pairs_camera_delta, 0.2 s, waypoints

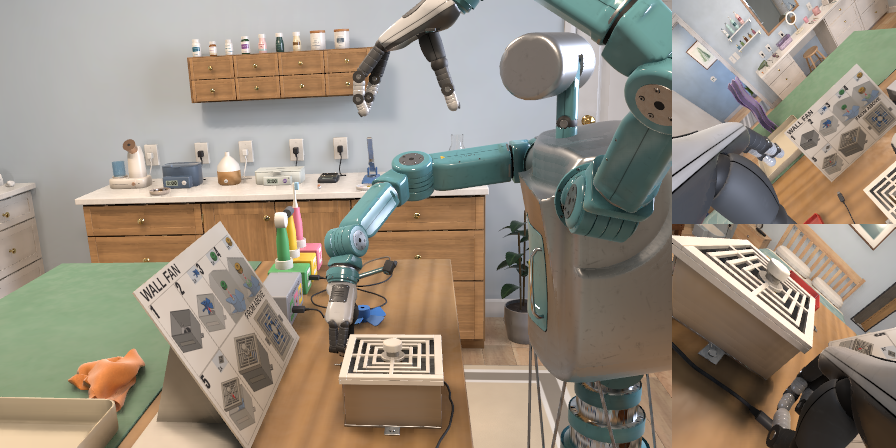R 20 252 1252, 8 97 23, -29 25 -92, 0, tips 17 39 106, 19 51 108, 7 43 74. L 97 -160 871, 5 97 25, 99 -2 -14, 96, tips 15 12 123, 21 -106 124, 4 -106 125. Base. Camera 580, -5 -97 -25

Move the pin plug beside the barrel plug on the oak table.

R: position x=-2 y=+4 z=+1 rotation rx=+0.5 ry=-0.7 rz=+0.6 grip=+9 thumb thumb_x=+0 thumb_y=-10 thumb_z=+0 index index_x=-2 index_y=+14 index_z=+0 middle middle_x=+0 middle_y=+0 middle_z=+0 | base forward=+0 left=+0 turn_left=+0.0
